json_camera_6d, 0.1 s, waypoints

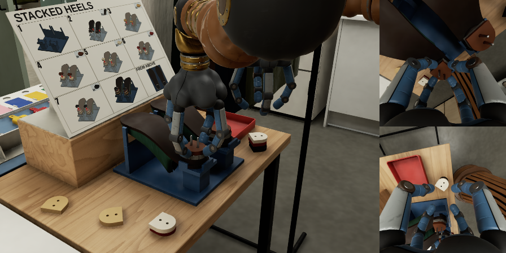R 190 -63 1020, 1 90 44, 1 44 -90, 64, tips 0 -42 179, 42 0 179, 0 42 179, -42 0 179. L 13 40 853, 1 90 44, 57 -37 74, 44, tips 0 31 179, 31 0 179, 0 -33 178, -31 0 178. Camera 529, -1 -90 -44
{"right": {"position": [0.190, -0.063, 1.020], "rotation": [1.000, -0.017, 0.004, 0.011, 0.436, -0.900], "gripper": 0.064, "thumb": [0.000, -0.042, 0.179], "index": [0.042, 0.000, 0.179], "middle": [0.000, 0.042, 0.179], "ring": [-0.042, 0.000, 0.179]}, "left": {"position": [0.013, 0.040, 0.853], "rotation": [-0.823, -0.241, 0.514, 0.568, -0.365, 0.737], "gripper": 0.044, "thumb": [0.000, 0.031, 0.179], "index": [0.031, 0.000, 0.179], "middle": [0.000, -0.033, 0.178], "ring": [-0.031, 0.000, 0.178]}}

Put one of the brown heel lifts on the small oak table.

{"right": {"position": [0.190, -0.063, 1.020], "rotation": [1.000, -0.017, 0.004, 0.011, 0.436, -0.900], "gripper": 0.064, "thumb": [0.000, -0.041, 0.179], "index": [0.041, 0.000, 0.179], "middle": [0.000, 0.042, 0.179], "ring": [-0.042, 0.000, 0.179]}, "left": {"position": [0.012, 0.029, 0.848], "rotation": [-0.827, -0.238, 0.509, 0.562, -0.368, 0.741], "gripper": 0.030, "thumb": [0.000, 0.023, 0.175], "index": [0.018, 0.000, 0.173], "middle": [0.000, -0.022, 0.174], "ring": [-0.019, 0.000, 0.173]}}
